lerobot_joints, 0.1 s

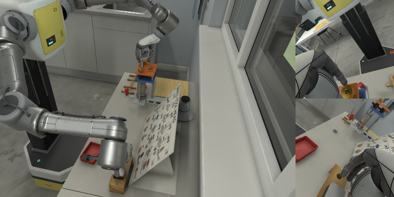R joints 40 59 -25 65 101 -94 -86, 619 -498 122, -1 -1 -100, -1 100 -1, 58, tips 13 14 134, 26 87 136, 7 88 136, -11 43 71. L joints 91 37 -75 80 133 -92 -95, 595 40 292, 0 -2 -100, 92 40 -1, 19, tips 15 -26 134, 16 -75 136, 7 -47 80, -11 -44 71. Torso joints 727. Base. Camera 779 -954 816, -12 78 -61, 98 19 5
{"right_j1.pos": 40.4, "right_j2.pos": 58.7, "right_j3.pos": -25.2, "right_j4.pos": 64.5, "right_j5.pos": 101.3, "right_j6.pos": -93.6, "right_j7.pos": -86.3, "right_grip.pos": 55, "right_thumb_x.pos": 12.5, "right_thumb_y.pos": 13.7, "right_thumb_z.pos": 134.2, "right_index_x.pos": 26.1, "right_index_y.pos": 87.3, "right_index_z.pos": 135.5, "right_middle_x.pos": 6.8, "right_middle_y.pos": 87.5, "right_middle_z.pos": 135.6, "right_ring_x.pos": -10.9, "right_ring_y.pos": 43.4, "right_ring_z.pos": 71.1, "left_j1.pos": 90.6, "left_j2.pos": 36.6, "left_j3.pos": -75.5, "left_j4.pos": 79.9, "left_j5.pos": 133.4, "left_j6.pos": -92.1, "left_j7.pos": -95.2, "left_grip.pos": 18, "left_thumb_x.pos": 14.5, "left_thumb_y.pos": -26.1, "left_thumb_z.pos": 134.3, "left_index_x.pos": 16.3, "left_index_y.pos": -75.1, "left_index_z.pos": 135.7, "left_middle_x.pos": 6.7, "left_middle_y.pos": -46.6, "left_middle_z.pos": 80.0, "left_ring_x.pos": -10.5, "left_ring_y.pos": -43.7, "left_ring_z.pos": 70.8, "t1.pos": 727.5, "forward.pos": 0.0, "left.pos": 0.0, "turn_left.pos": 0.0}

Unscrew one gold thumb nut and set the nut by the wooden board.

{"right_j1.pos": 40.4, "right_j2.pos": 58.7, "right_j3.pos": -25.2, "right_j4.pos": 64.6, "right_j5.pos": 101.3, "right_j6.pos": -93.6, "right_j7.pos": -86.2, "right_grip.pos": 56, "right_thumb_x.pos": 12.6, "right_thumb_y.pos": 13.7, "right_thumb_z.pos": 134.2, "right_index_x.pos": 26.1, "right_index_y.pos": 87.2, "right_index_z.pos": 135.5, "right_middle_x.pos": 6.8, "right_middle_y.pos": 87.3, "right_middle_z.pos": 135.6, "right_ring_x.pos": -11.0, "right_ring_y.pos": 44.0, "right_ring_z.pos": 70.5, "left_j1.pos": 90.8, "left_j2.pos": 35.5, "left_j3.pos": -75.5, "left_j4.pos": 78.9, "left_j5.pos": 132.7, "left_j6.pos": -94.6, "left_j7.pos": -96.9, "left_grip.pos": 18, "left_thumb_x.pos": 14.1, "left_thumb_y.pos": -26.8, "left_thumb_z.pos": 134.3, "left_index_x.pos": 16.1, "left_index_y.pos": -74.9, "left_index_z.pos": 135.7, "left_middle_x.pos": 6.9, "left_middle_y.pos": -46.7, "left_middle_z.pos": 80.0, "left_ring_x.pos": -10.5, "left_ring_y.pos": -43.7, "left_ring_z.pos": 70.5, "t1.pos": 727.6, "forward.pos": 0.0, "left.pos": 0.0, "turn_left.pos": 0.0}
